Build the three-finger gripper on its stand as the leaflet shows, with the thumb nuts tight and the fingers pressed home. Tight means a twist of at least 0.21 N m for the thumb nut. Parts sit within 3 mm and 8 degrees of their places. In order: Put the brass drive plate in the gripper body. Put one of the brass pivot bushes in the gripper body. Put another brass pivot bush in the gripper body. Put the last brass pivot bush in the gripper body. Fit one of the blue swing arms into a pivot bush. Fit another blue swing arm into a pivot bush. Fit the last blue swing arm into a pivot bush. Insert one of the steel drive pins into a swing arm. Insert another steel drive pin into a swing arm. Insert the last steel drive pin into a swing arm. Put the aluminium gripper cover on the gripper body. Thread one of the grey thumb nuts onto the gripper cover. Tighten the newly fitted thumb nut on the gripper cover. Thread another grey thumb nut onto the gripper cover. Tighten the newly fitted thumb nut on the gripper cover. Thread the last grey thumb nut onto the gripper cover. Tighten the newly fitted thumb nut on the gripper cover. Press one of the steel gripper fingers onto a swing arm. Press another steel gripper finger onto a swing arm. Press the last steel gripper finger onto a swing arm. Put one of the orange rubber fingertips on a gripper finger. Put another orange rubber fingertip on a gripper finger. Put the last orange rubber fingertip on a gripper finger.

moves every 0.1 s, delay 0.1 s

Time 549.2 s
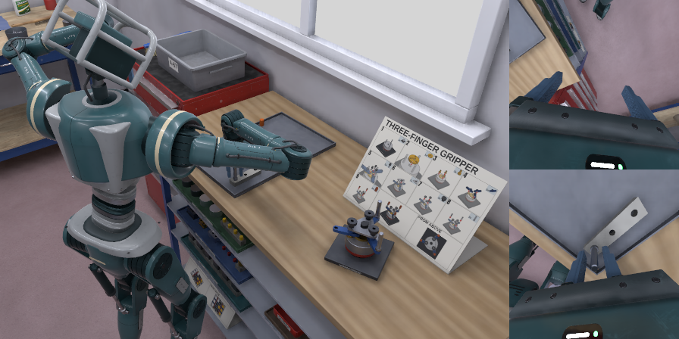C537 R478747570500600501599500512030e523691510 L375688620500600500400500505110e303654618

R500505500
R500504500
hold
R500501500
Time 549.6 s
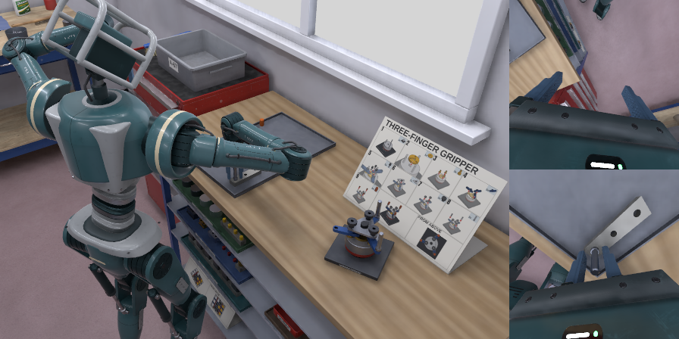C537 R478749570500600501599500512030e523692510 L375688620500600500400500505110e303654617

R500501500500500500470
hold
hold
hold
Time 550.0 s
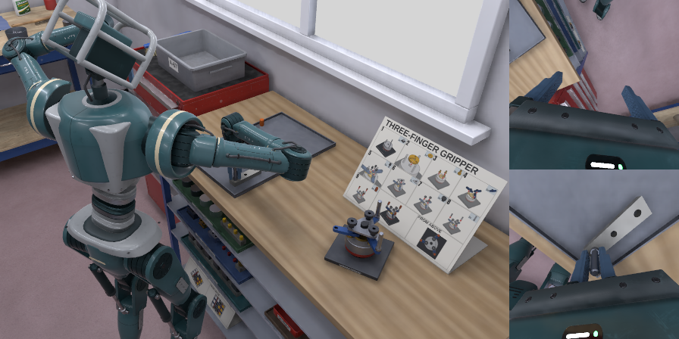C537 R478750570500600501599500512014e523692510 L375688620500600500400500505110e303654617

hold
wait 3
R499498500
R499496500
R499494500
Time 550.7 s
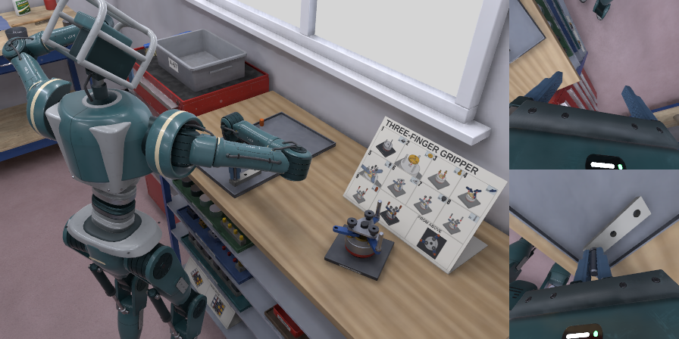C537 R478749570500600501599500512011e523692510 L375688620500600500400500505110e303654618

R499492500
R499490500
R499489500
R500490500
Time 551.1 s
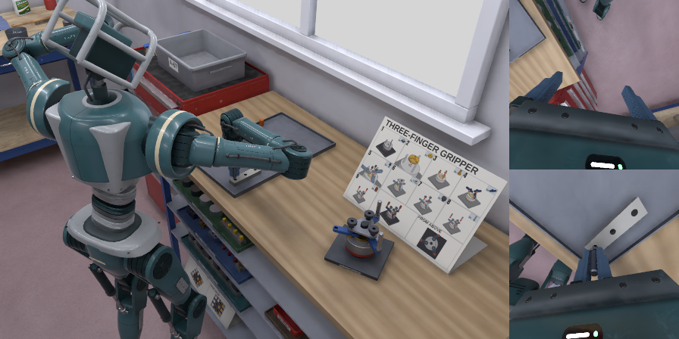C537 R478746570500600501599500512011e523691510 L375688620500600500400500505110e303654618

R500490500
R500485500
R501478499
R505470495
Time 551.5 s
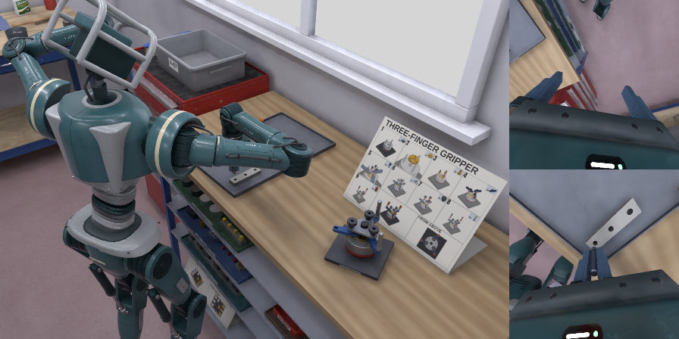C537 R478739570500600501599500512011e523689510 L375688620500600500400500505110e303654618

R511467490
R520473480
R529482471500499500500
R532490466500495500500
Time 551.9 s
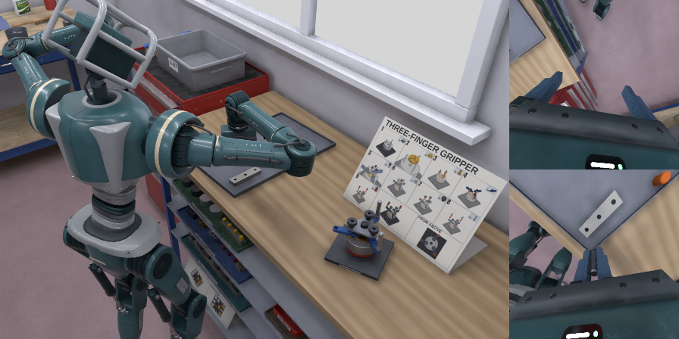C537 R484727564500600501599500513011e525683503 L375688620500600500400500505110e303654617

R533494465500492500500
R533496466499491500500
R533496467499492500500
R533496466500492500500
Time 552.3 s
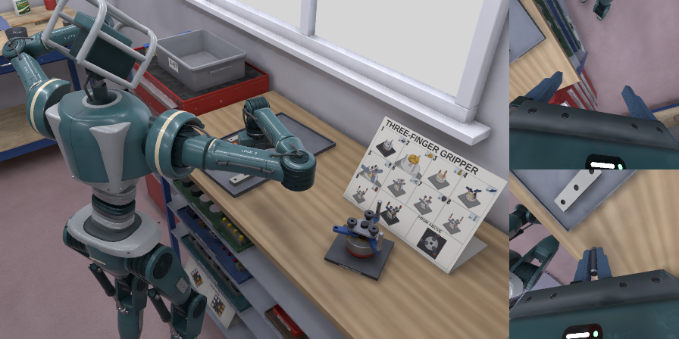C537 R499724548500600501597500524011e522675479 L375688620500600500400500505110e303654617

R533496465500491500500e477484455
R533496465500491499500
R534495465500491499500e476489466
R534495465500491500500
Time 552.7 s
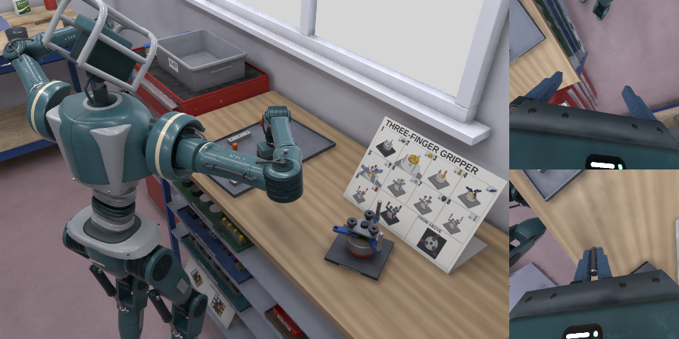C537 R514723532500600501593500536011e511667459 L375687620500600500400500505110e303655617

R534496464500491500500
R533497464499491500500
R532496466499491500500
R532496466500491499500
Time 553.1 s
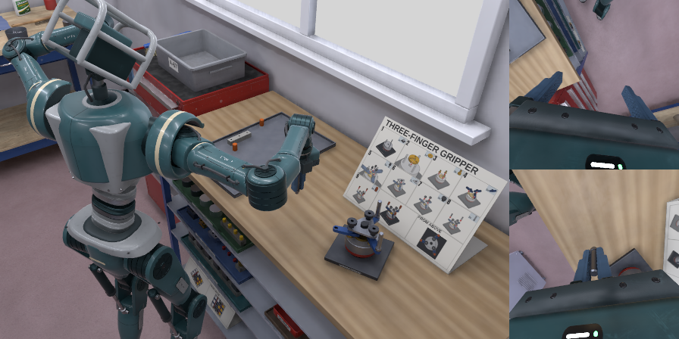C537 R528721516499600501587500549011e501663447 L375688620500600500400500505110e303654617

R532496465500491499500e487499489
R532496466500491500500
R533498467499491500500
R531502469499493500500
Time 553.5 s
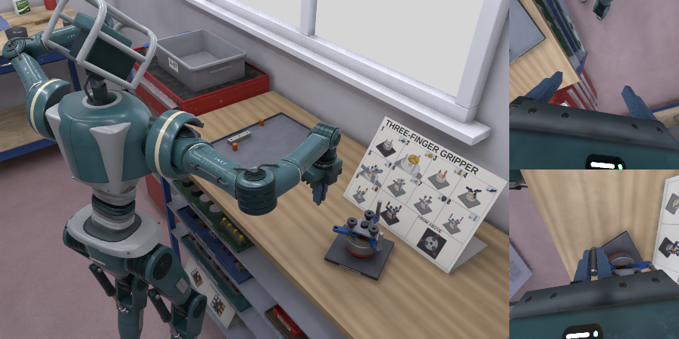C537 R543719501499600502580500560011e496662443 L375687620500600500400500505110e303654617

R526506473
R516513482500499499500
R508519491e501505500
R503516497
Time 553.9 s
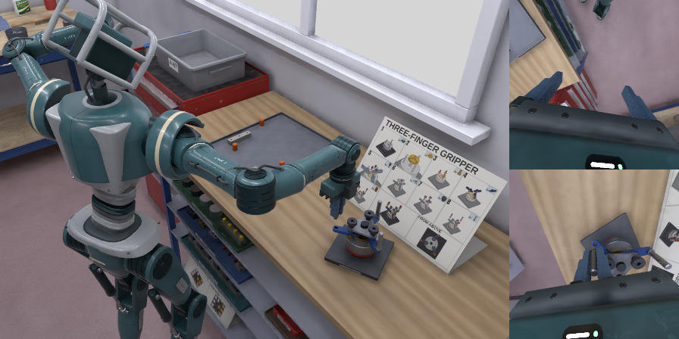C537 R552723491499600501577500564011e495661442 L375687620500600500400500505110e303654617

R500509500
R499504501
hold
hold
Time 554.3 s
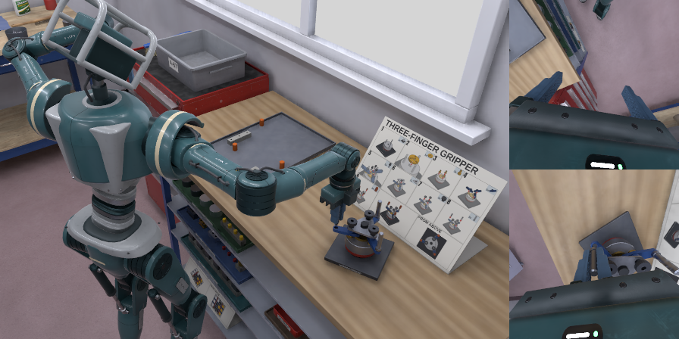C537 R552727490499600501577500564011e495663442 L375688620500600500400500505110e303654617

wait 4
R501500500
hold
R501501500
R501503500
R500504500
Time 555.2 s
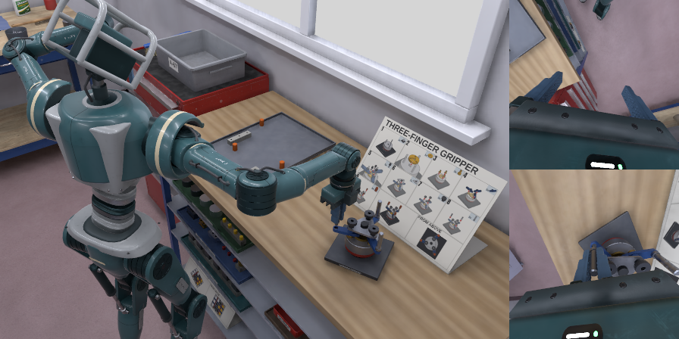C537 R553727490499600501577500564011e496663442 L375688620500600500400500505110e303654617

R500504500
R500504500
hold
R501501500
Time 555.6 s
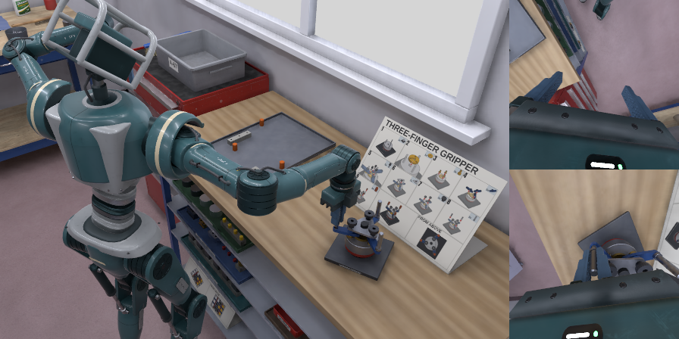C537 R553729490499600501577500564011e496663443 L375688620500600500400500505110e303654617

R501501500
R500502500
hold
R500501501
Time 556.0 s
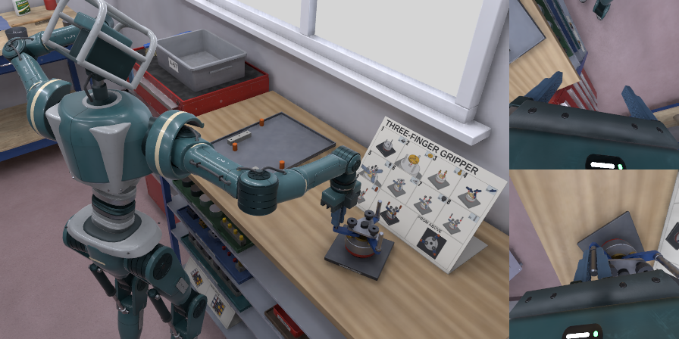C537 R553730490499600501577500564011e496663443 L375688620500600500400500505110e303654617

R500501500
R500503500
R500504500
R500505500
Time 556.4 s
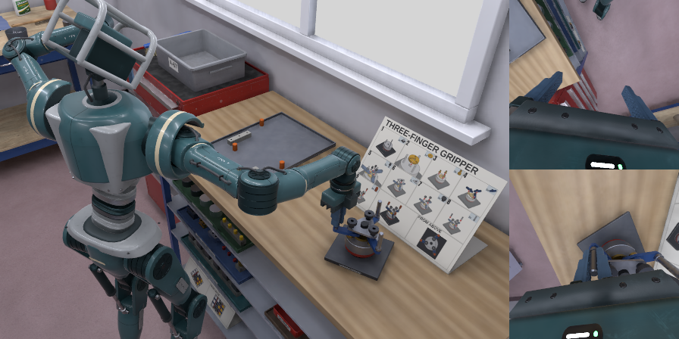C537 R553731491499600501577500564011e496663443 L375688620500600500400500505110e303654618

R500504501
R500502501
R500502500
R500502500
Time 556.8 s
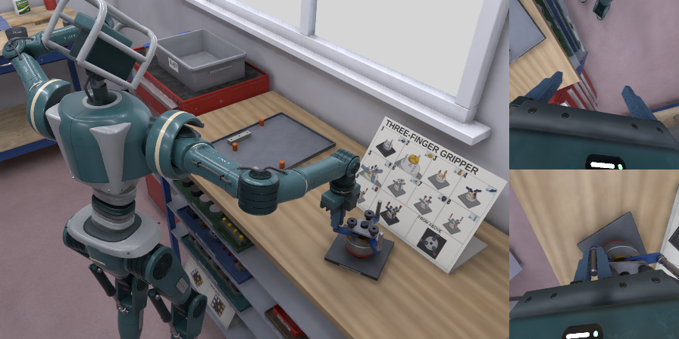C537 R553732490499600501577500564011e497663443 L375688620500600500400500505110e303654618

R500502500
R500503500
R500504500
R500505500
R500506500
R500507500
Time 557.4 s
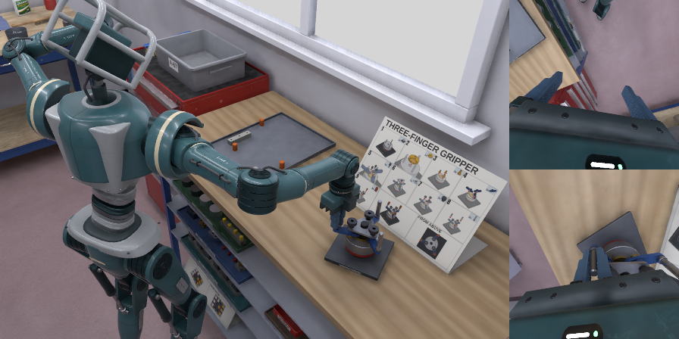C537 R553733490500600501577499564011e497663443 L374688620500600500400500505110e303654617

R500508501
R501501500
hold
hold
hold
